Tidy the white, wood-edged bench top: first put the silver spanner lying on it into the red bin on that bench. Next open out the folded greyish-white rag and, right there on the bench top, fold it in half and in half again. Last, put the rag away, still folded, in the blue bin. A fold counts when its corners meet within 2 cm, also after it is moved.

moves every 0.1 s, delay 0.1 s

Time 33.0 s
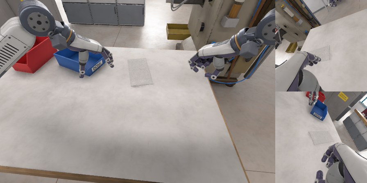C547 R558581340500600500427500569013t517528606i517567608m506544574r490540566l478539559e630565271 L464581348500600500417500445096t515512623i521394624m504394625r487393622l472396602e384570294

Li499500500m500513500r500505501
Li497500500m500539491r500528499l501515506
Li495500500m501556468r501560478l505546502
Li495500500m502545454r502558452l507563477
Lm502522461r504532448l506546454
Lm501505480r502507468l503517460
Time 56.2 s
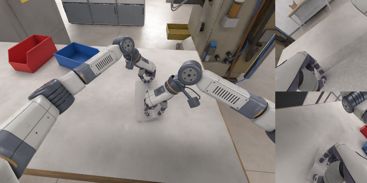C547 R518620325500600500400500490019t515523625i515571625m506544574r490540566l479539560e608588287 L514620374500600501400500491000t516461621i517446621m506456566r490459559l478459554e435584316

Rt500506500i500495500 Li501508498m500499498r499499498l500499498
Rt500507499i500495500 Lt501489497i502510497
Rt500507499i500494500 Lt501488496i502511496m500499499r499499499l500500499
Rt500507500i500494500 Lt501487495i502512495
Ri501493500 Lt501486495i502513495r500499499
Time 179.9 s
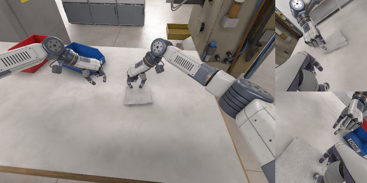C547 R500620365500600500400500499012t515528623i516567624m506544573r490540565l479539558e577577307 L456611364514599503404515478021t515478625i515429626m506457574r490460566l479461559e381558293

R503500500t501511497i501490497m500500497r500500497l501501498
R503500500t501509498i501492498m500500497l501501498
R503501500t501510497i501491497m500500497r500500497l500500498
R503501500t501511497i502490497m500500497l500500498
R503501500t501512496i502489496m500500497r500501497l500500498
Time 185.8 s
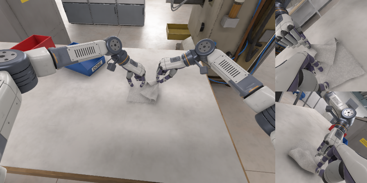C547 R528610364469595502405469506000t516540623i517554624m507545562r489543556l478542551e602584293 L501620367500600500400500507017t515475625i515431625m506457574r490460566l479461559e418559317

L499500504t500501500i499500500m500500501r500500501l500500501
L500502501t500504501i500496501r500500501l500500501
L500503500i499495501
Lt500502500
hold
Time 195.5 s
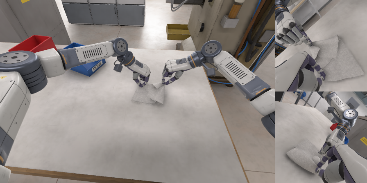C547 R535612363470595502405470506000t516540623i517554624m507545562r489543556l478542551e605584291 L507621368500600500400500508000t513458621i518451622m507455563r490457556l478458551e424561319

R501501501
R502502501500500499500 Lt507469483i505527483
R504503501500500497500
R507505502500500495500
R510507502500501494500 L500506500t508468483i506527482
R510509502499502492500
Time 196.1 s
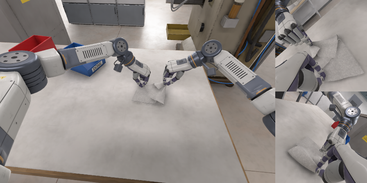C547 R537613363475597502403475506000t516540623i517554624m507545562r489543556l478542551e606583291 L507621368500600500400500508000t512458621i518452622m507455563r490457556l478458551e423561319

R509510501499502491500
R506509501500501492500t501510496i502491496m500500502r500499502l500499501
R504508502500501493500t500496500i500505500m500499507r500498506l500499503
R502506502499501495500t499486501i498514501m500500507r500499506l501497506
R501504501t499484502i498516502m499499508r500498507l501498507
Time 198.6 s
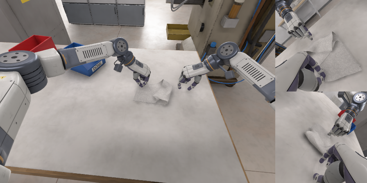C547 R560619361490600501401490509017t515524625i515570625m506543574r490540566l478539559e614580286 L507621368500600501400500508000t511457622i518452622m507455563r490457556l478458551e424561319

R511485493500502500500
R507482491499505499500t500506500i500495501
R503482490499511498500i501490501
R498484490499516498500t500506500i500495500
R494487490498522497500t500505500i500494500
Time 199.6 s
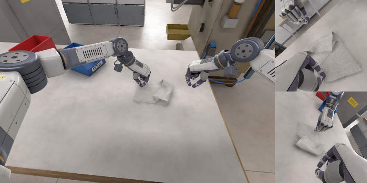C547 R560604351499600501419498558000t515536623i516556624m506544574r490540566l479539559e627571273 L507621368500600501400500508000t511457622i518452622m507455563r490457556l478458551e424561319

R498498499499506499500
hold
hold
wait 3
R501502502
hold
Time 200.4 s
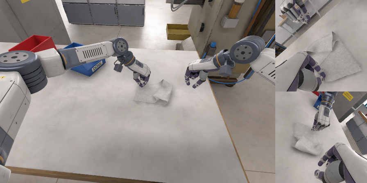C547 R559602350500600501423500564003t515533624i516560625m506544575r490540566l478539560e628570273 L507621368500600501400500508000t511457622i518452622m507455563r490457556l478458551e424561319

hold
hold
L500501501500500500500
hold
hold
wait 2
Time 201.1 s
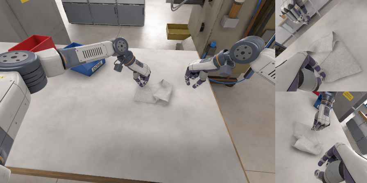C547 R559603350500600500423500564003t515533624i516560625m506544575r490540566l478539560e628570272 L507621368500600501400500508000t510457621i518452622m507455563r490457556l478458551e423561319

L500500500
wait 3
Rt500495500i499505500
Rt500484500i499517500 L500503500t508476488i504521488m500500502r500501502l500500501
Rt500473500i499528500 L499505500499500500500t506492498i501506498m500501507r501503503l501501504
Rt500472500i500529500 L499505500t505505503i499493503m500501506r500502508l500501505
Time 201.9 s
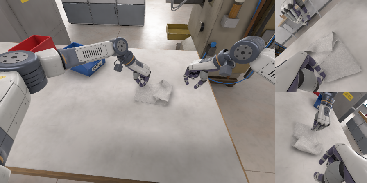C547 R559603350500600500423500564018t515524625i515570626m506544575r490540566l478539560e628570272 L507621368500600501400500508000t511457622i518451622m507455564r490458557l478458552e423561319

Lt504507503i498491503m499501508r500501505l500501503
R500501501 Lt504507502i498491503m499500506r500500503l500500502
Lt505507502i498491503r500500502l500500502
Rt500499500 Lt505507502i498490503
Lt505508502i498489503r500500502
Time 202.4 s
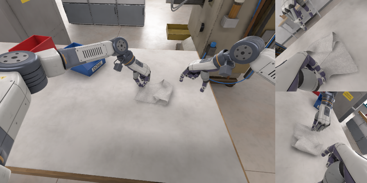C547 R559603350500600500423500564054t515500625i515594625m506544575r490540566l478539560e628570273 L507621368500600500400500508000t514460623i517448624m506456574r490460564l478460557e424561319

L500506500i498488503r500500502l501500501
L500505500t504508502i498487503
L500503500t503509502i498486503l500501501
R499501501 L499501500i497486502l500501501
R496501500 L500498500t500505501i498488502
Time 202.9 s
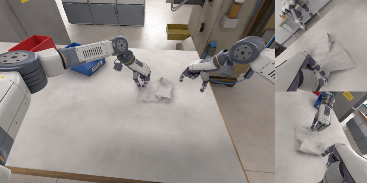C547 R559603350500600500423500564054t515499625i515594625m506544575r490540566l478539560e628570272 L507620368500600500400500508003t518467625i516442626m506456574r490460566l478460559e424561319

R493502499500499500500 L500494499500500499500t497497500
R487503498499496499500 L499490493500500496500t497495499i499497500
R482503496498492498500 L496489487500500493500t498495499i501505499
R476503495498487496500 L494493479499500489500i501508499
R472503496498483495500 L493497473498501486500i501507499e466513485
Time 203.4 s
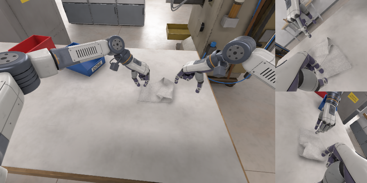C547 R553604349502600499419502558054t515499625i515594625m506544575r490540566l478539560e625571275 L506616364507600500401507508003t515465625i515437626m506456574r490460566l478461559e418560317

R469505495497480495500 L492501470498501485500e464515482
R469506494497479495500 L493502472498501486500
R469508494497480495500 L495506478498500489500
R469509494498481495500 L497508486499500492500
R473511495499485496500 L498511493
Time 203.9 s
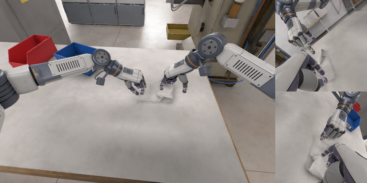C547 R538607346512599496404513525054t515499625i515594625m506544575r490540566l478539560e614572288 L504617350530595497405530508000t515464625i516442626m506456574r490460566l478461559e403568309

R479510496499490498500 L499511498
R487508497500495499500 L501508500
R493505498500498500500 L501505500500500500500
L501505500
R500502501 L501505500t499502501
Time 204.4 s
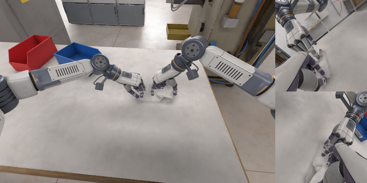C547 R529611344516599498402516512054t515499625i515594625m506544575r490540566l478539560e607574294 L503620349532595497406532508000t515462624i516442626m506456574r490460566l478461559e401572308

R500501501 Lt499503501
Lt499504501
Lt499505501
hold
Lt499505501
R501499501 Lt499506501
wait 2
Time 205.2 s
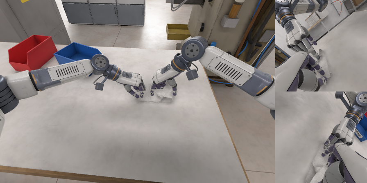C547 R529611344516599498402516513054t515499625i515594625m506544575r490540566l478539560e607574294 L503620349532595497406532508000t515462624i516442626m506456574r490460566l478461559e401572308

Lt499506502
Lt499506502
L500504500t498507502
R502503501 L500503500
R504505501 L502501500
R506507501 L505499500t499507502
R507507501e505499496 L508499500
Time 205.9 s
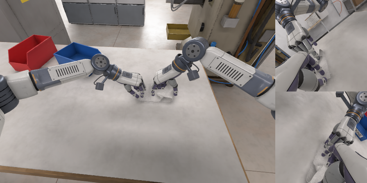C547 R531612344516599498402516513054t515499625i515594625m506544575r490540566l478539560e607574293 L504619349532595496406532508000t515465625i516442626m506456574r490460566l478461559e401571308

R509509501 L512500500
R508509500 L512502499
R506511499 L509504499t500500499
R503509500 L505506500t500499499
R502508501 L502507500t500498499
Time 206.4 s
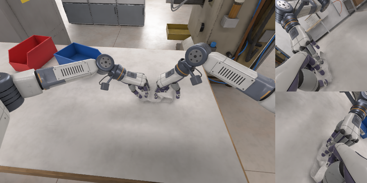C547 R534617344516599497402516513054t515499625i515594625m506544575r490540566l478539560e609576291 L509619349532595497406532508004t514468625i516442626m506456574r490460566l478461559e404572310

R503506501 L501507500t500498500
R505504500 Lt501497499i501503499
R507502500 Lt501494498i501508497m500500498r500500498l501500499
R509500500 Lt501493498i501509497m500500497r500500497l501500497
R511500499 Lt501492498i501510497m500500497
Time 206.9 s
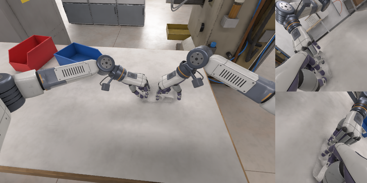C547 R536619344516599498402516513055t515499625i515595625m506544575r490540566l478539560e611577290 L509620349532595497406532508000t515463623i516444625m506456573r490460565l479461559e405572310

R511500499 Lt502490497i502512496m500500497r500500497l501500497
R512500499 L501503500i501507498m500500497r500500497
R512500500 Lt501497499i501504499m500500497r500500497l500500498
R512500499 Lt500499500i500502499m500500497r500500497l500500498
R513499499 Lt500501501i500501500m500500497
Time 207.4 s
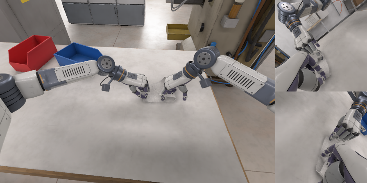C547 R542619344516599498402516513055t515499625i515595625m506544575r490540566l478539560e614576287 L509621349532595497406532508000t515458622i517448624m506456568r490460561l479460555e405572310

R515499499 Lt500502501i500501500r500499499l500499499
R515499500 Li500501500m501500500r500498500l500499501
R516499499 Li500501500m500500502r500499502l500500502
R516499499 Lt500503501m500501503
R516499499 Li500501500m500501503r500500503l500501502
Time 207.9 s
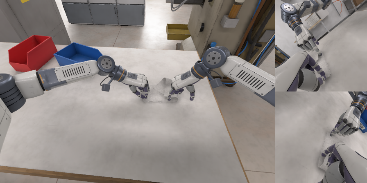C547 R550618343515599498402516513055t515499625i515595625m506544575r490540566l478539560e618576283 L509621349532595497406532508000t515458623i516446625m506456568r490459560l479460555e405572310

R516499499 Lm500500503l500501502
R516499499 Lr500500502
R516500499 Lm500500502l501500501
R516501499 Lr500500501l501500501
R516501499e508495492
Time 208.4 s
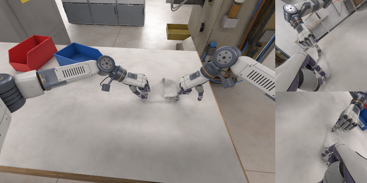C547 R558617342515599498402516513055t515499625i515595625m506544575r490540566l478539560e622575279 L509621349532595497406533508000t515459623i516446626m506456572r491459563l479461557e405572310

R516501499 Lm500500501l500500501
R516501499 Li500500499r500500501
R516501499
R516501499
R516501499 Li500501500
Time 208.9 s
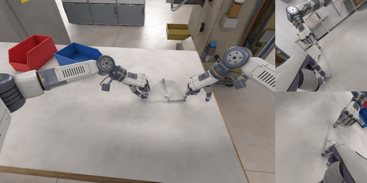C547 R567617341515599498402516513055t515499625i515595625m506544575r490540566l478539560e625573275 L509620349532595497406532508000t515459623i516446625m506457573r491459565l479461558e405572310

R516501499
R516501499
R516501499
R516499499
R516497500
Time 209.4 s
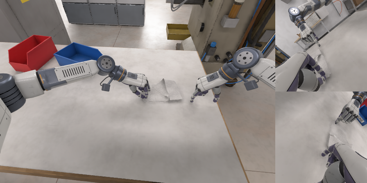C547 R575618341515599498402516513055t515499625i515595625m506544575r490540566l478539560e628573271 L509620349532595497406532508000t515459623i516446625m506457573r491459565l479461558e405572310

R513493500
R510487500
R504481500501502502500t500510500i500489500
R496478502501504504500t500511500i500488500
R488477503501506506500t500510500i500489500
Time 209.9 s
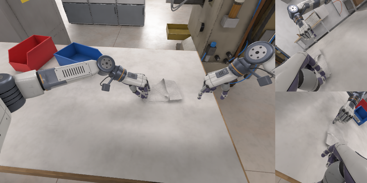C547 R580611340514599498402514515046t515504625i515588626m506544575r490540566l478539560e630571268 L509620349532595497406532508000t515459623i516446625m506457573r491459565l479461558e405572310

R482478504501507508500t500510500i500488500
R481481504502508509500t500509500i500495500
R485486503501506507500t500507500i500495500e501495500
R491492502501503504500t500501499i500495499m500500499e501496500
Rt500501500i500497500
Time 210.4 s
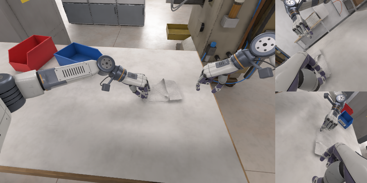C547 R572602342501600500403501526027t515518625i515576626m506544575r490540566l478539560e631569268 L509621349532595497406532508000t515459623i516446625m506457573r491459565l479461558e405572310

Rt501505499i501494499r500500499
Rt500502500i500501500m500500501r500499500
Rm500500501r500499500
hold
Rt500494500i500506500r500501500
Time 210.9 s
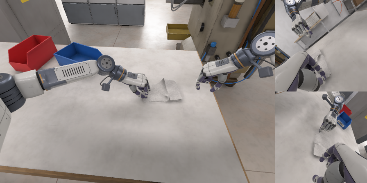C547 R571601342500600500403500526024t515520624i515574625m506543574r490540566l478539560e631569268 L509620349532595497406532508000t515459623i516446625m506457573r491459565l479461558e405572310

Rt500493500i500506500 L500501500
L499498500
L499493500t500503501
L499489500e498490501
R500499500 L500487500t500506501i499494501l500500501
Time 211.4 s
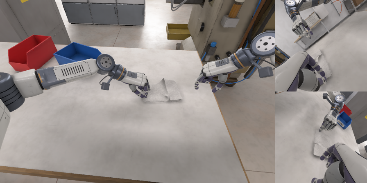C547 R571601342500600500403500526033t515513624i515580625m506543575r490541566l478539560e631569268 L509618348532595496406532509000t515461624i516446625m506457573r491459565l479461558e405572309

L500488501t500516501i499483501m500500501r499501501
R501501500500501501500 L502491501500500501500t500523500i499476500
R501503499500501502500 L504494503500499502500t500519500i499480500m500500501r500500501
R503504498501501504500 L507496504500499505500
R504505497502502505500 L508498505500499507500i500496500
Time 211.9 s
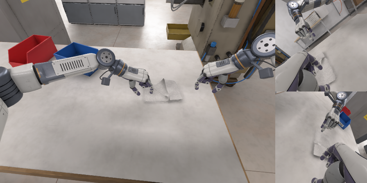C547 R571602342498600500404498527034t515513624i515580625m506543575r490541566l478539560e631569267 L510614349530595497405530508030t515484624i515422626m506457574r490460566l478461559e405567311

R506506496502503505500 L510499506500498508500
R505506496502502506500 L510500506501498508500
R505506496502502506500 L510500507501498508500
R505507496502502506500 L510500507501498508500
R505507496502502506500 L510500507500498508500
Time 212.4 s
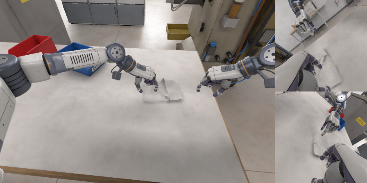C547 R573605340488599504406488531034t515513624i515580625m506543575r490541566l478539560e634571261 L514614353516599498401516505033t515486625i515420626m506457574r490460566l479461559e413561315

R505507496502502506500 L510499507501498508500
R505506496501502506500 L509500506501498508500
R504506496501502506500 L508500505501498508500
R503504498501502504500 L506502505500498506500e515489504
R502503499501501502500 L505503503500499503500
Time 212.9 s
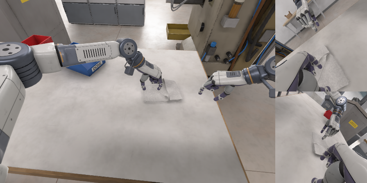C547 R575608338478597508409477534034t515513624i515580625m506543575r490541566l478539560e636572254 L518614356502600500400502501033t515486625i515420626m506457574r490460566l479461559e423555319

L502504502
R500501500500500501500
R500500500 L500501500
hold
hold
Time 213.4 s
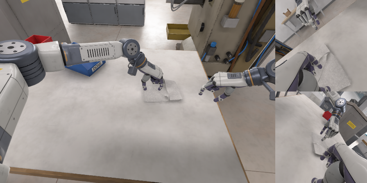C547 R576609338476597508409475534034t515513624i515580625m506543575r490541566l478539560e637573252 L519615356501600499400501501033t515486625i515420626m506457574r490460566l479461559e425554319

hold
hold
L500500500500500501500
hold
R499500499 L500500500
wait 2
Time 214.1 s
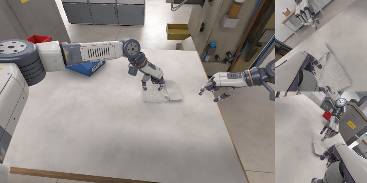C547 R575609338476597508409475534034t515513624i515580625m506543575r490541566l478539560e637573252 L519615356500600500400500501033t515486625i515420626m506457574r490460566l479461559e426554320

hold
L501503499t501499500i500501500
L501505497501501499500
L502508497t500499500
L501510498
L501512498
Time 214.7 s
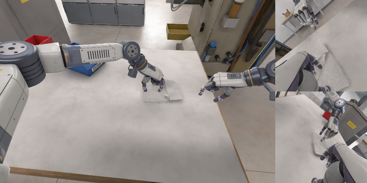C547 R575609338476597508409475534034t515513624i515580625m506543575r490541566l478539560e637573252 L520617356501600500400501502032t515486625i515421626m506457574r490460566l479461559e425555320

L500511499
L500508500
L500506500
hold
Li500501500
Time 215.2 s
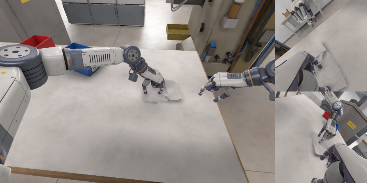C547 R576609338476597508409475534034t515513624i515580625m506543575r490541566l478539560e637573253 L520621356501600501400501502032t515486624i515421626m506457574r490460566l479461559e426557320

hold
hold
L499507501t501498500i500500499
L499509501
hold
Lt500498500
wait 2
Lt500495500i500504501
hold
Li500505500
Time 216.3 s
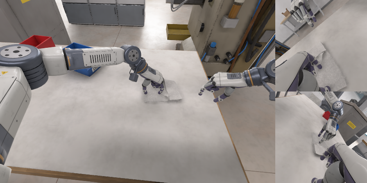C547 R576609338476597508409475534034t515513624i515580625m506543575r490541566l478539560e637573253 L520621356500600501400500502032t515486624i515421625m506457574r490460566l479461559e426557320

Lt500495500i500505500
Li500505500
Lt501500500i500505500
Li500505500
Li500505500
Li500506500
Lt500499500
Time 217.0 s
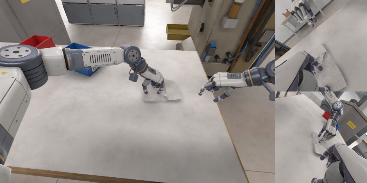C547 R575609338476597508409475534034t515513624i515580625m506543575r490541566l478539560e637573253 L520621356501600501400501502029t515485624i515427626m506457574r490460566l479461559e426557320

Li500506500
Li501507500
Li501507500
Li501508499
L498509500i501508499
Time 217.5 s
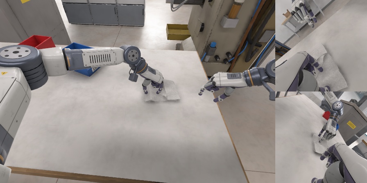C547 R576609338476597508409475534034t515513624i515580625m506543575r490541566l478539560e637573253 L520621356501600501400501502027t515485624i515431626m506457574r490460566l479461559e426557320

hold
Li500505500
Li500504500
Li501505500
Li501505500
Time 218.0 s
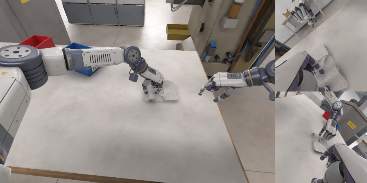C547 R576609338476597508409475534034t515513624i515580625m506543575r490541566l478539560e637573253 L520621356501600501400501502023t515485624i515439626m506457574r490460566l479461559e426557320

Li501505500
Li500505500
Li500506500
Lt501489499i501508497
Lt502472495i504523489m500500497r500500498l500500498
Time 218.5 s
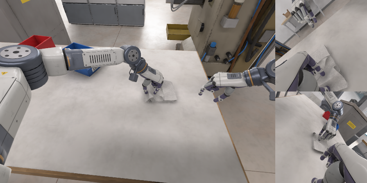C547 R575609338476597508409475534034t515513624i515580625m506543575r490541566l478539560e637573253 L520621356501600501400501502019t515485624i516446626m506457574r490460566l479461559e426557320

Lt504459487i507533479r500500497l501500497
Lt505462486i506528481m500500497
R501501501 Li506527482m500500497r500500497l501499497
Lt505466486m500500497r500500497
Lt505464485i506529481m500500497l500500498
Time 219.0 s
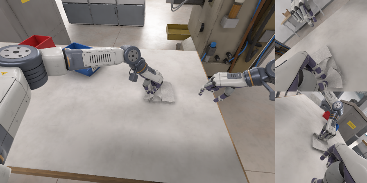C547 R576609338476597508409475534034t515513624i515580625m506543575r490541566l478539560e637573253 L520621356501600501400501502000t514472623i518458622m506456569r490460562l479460555e426557320

Lt505463484i507529479m500500497r500500497l500500498
Lt505462483i507530478m500500497l500500498
Lt506459482i507530477m500500497r500499497l500499498
L499507500m500500497l500499498
L499505500t506459482m500499498
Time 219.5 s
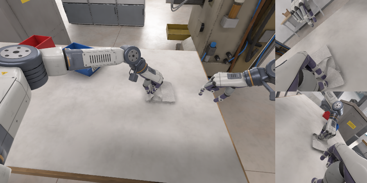C547 R576609338476597508409475534034t515513624i515580625m506543575r490541566l478539560e637573253 L520621356501600501400501502000t514472623i518458622m506456565r491459558l479460552e426557320

L500500500r499499499l500499499
L500494500m500499499
L501487500t506459481r499499499e499491501
L502480499r500499499e500487500
L502477498e500487500
